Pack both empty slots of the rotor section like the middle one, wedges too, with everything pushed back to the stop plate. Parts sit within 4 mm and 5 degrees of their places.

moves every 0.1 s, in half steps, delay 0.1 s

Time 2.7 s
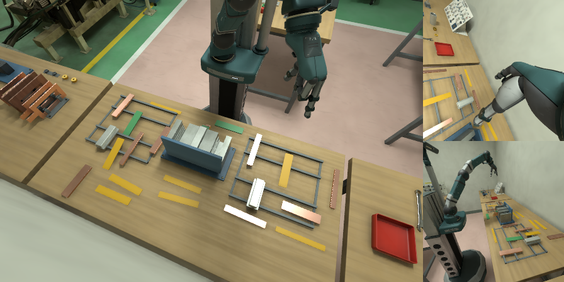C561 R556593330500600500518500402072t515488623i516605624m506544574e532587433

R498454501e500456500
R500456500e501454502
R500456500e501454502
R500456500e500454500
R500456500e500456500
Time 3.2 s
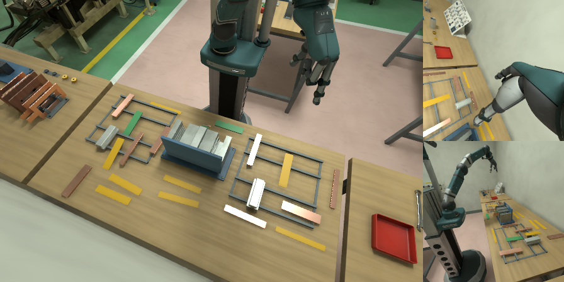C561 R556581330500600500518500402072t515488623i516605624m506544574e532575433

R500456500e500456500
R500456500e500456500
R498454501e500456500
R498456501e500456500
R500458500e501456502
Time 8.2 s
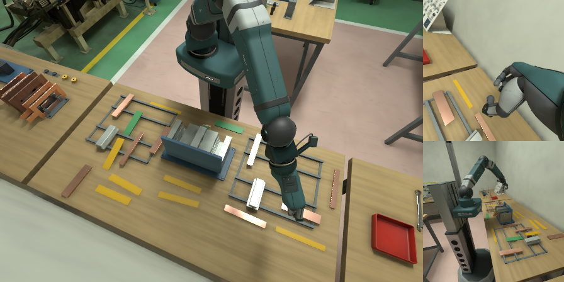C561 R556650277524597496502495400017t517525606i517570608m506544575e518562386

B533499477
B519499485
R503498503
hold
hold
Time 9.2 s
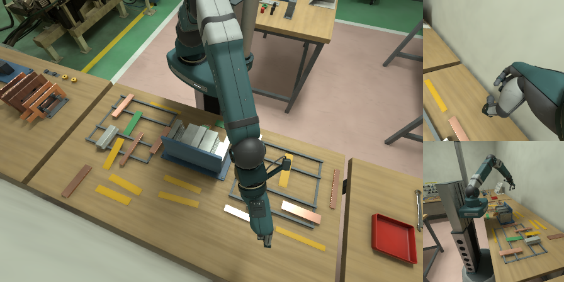C561 R539650265524597494497495400017t517525606i517570608m506544575e503562373

R530546501499498496500
R549572501501498496500
R558584502500498494500
R563590505500496494500
R563592506500496494500
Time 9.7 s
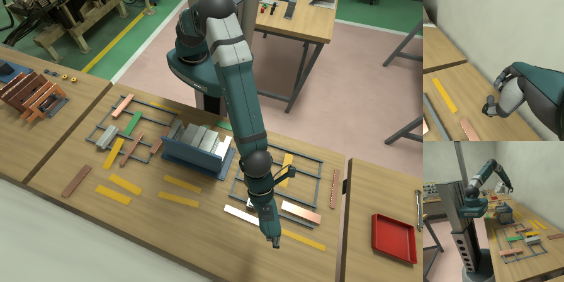C561 R549666266528596495498495400017t517525606i517570608m506544575e508569369

R566592508499496492500
R563592506499498492500
R561586507499498492500
R556578509500498494500
R540556508499498496500
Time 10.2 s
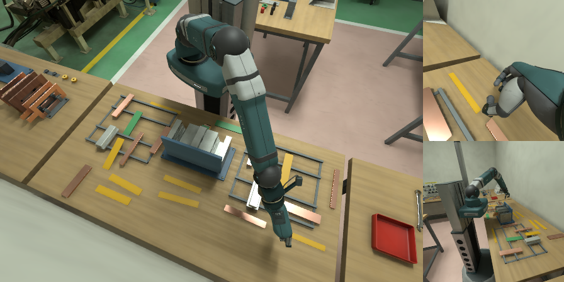C561 R566689267533594496500496400017t517525606i517570608m506544575e517585362

R525534504
R512516504499500498500
R505506503
hold
hold
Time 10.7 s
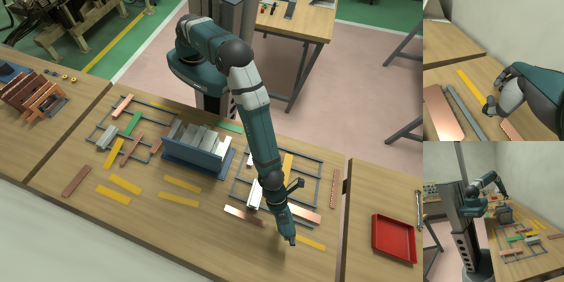C561 R570695268535594496501495400017t517525606i517570608m506544575e520592361

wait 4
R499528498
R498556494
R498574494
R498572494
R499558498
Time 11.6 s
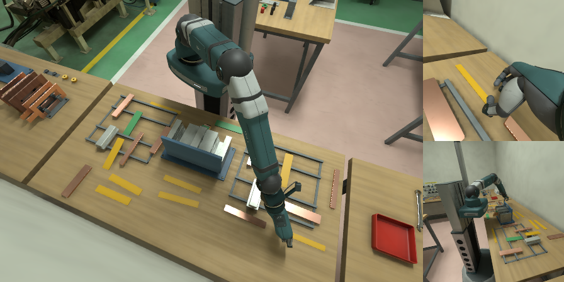C561 R570705267535594496501496400017t517525606i517570608m506544575e521600359

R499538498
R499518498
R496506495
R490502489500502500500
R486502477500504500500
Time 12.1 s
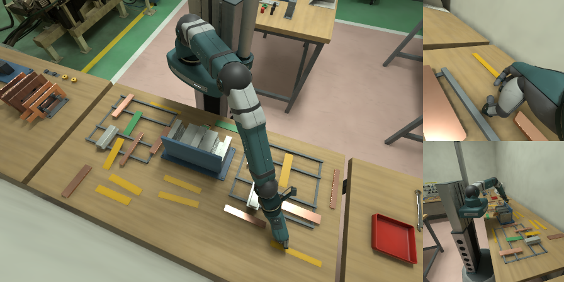C561 R570713266535594496501495400017t517525606i517570608m506544575e522608358

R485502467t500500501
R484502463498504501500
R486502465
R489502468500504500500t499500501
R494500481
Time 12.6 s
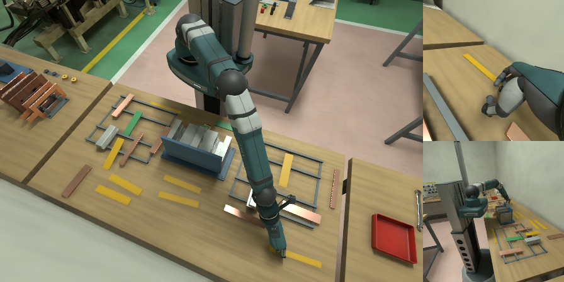C561 R567713259534594495498495400017t518524606i517570608m506544575e519614356

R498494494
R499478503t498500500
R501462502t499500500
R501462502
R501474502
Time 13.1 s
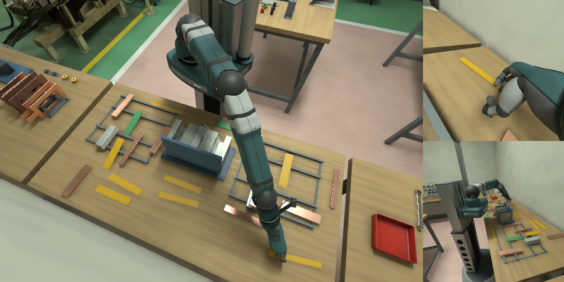C561 R566709257534594494497495400017t516524607i517570608m506544575e519612356

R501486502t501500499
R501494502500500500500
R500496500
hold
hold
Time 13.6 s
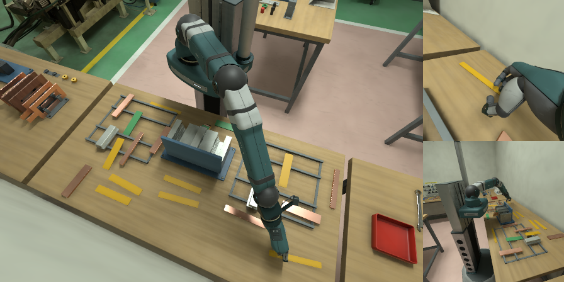C561 R566706257535594494497495400017t517524606i517570608m506544575e519609356

hold
R508494497500504494500
R515488495500510487500
R523484492500514481500
R527482491501518478500
R525484494502516480500
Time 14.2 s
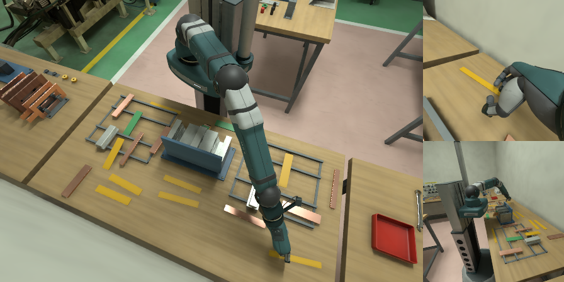C561 R569704256541591492490496401017t517524606i517570608m506544575e519609357

R520486496503512482500
R511492496501508489500
hold
hold
hold
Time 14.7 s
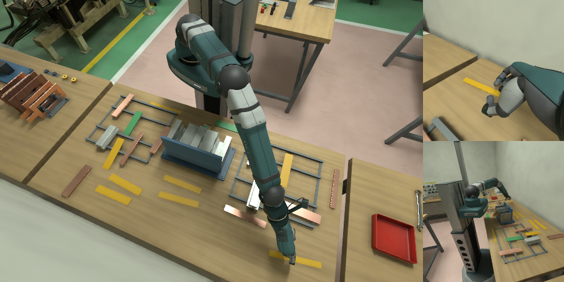C561 R574701254551585489481499402017t517524606i517570608m506544575e521610357

B505500501
B516500503
R497500499 B528500508
B532501514
B524501515
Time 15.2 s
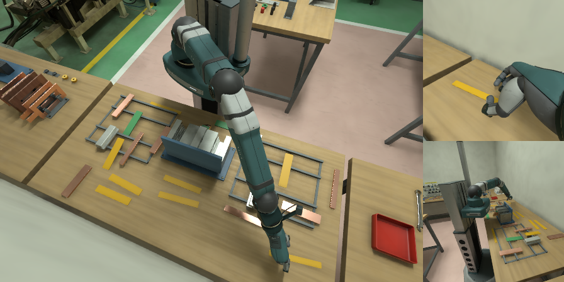C561 R567701248551585488480499402017t517524606i517570608m506544575e516610353

hold
hold
hold
hold
hold
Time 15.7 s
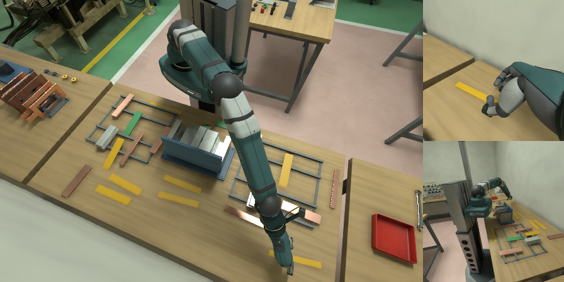C561 R570700247551585490483499402017t517524606i517570608m506544575e515610349

hold
hold
hold
R505510496500504494500 B500500500
R513518494503510489500
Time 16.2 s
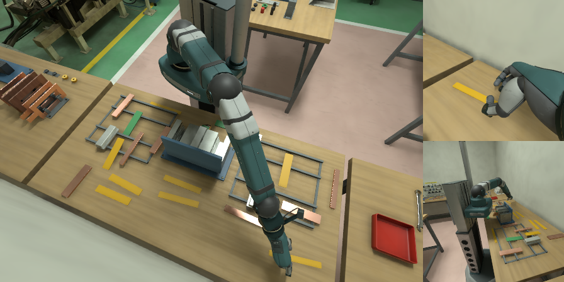C561 R569701247551585489482499402017t517524606i517570608m506544575e514610349

R513520496503510489500
R509510495501506491500
R506506498
R504502499499502498500
R500502500
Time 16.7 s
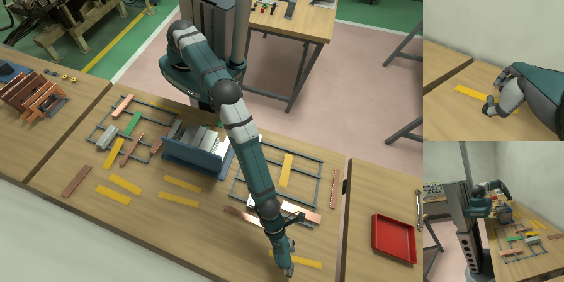C561 R572704246557581488476502403017t517524606i517570608m506544575e515615349

hold
hold
hold
R500526500
R500548500
R498552501
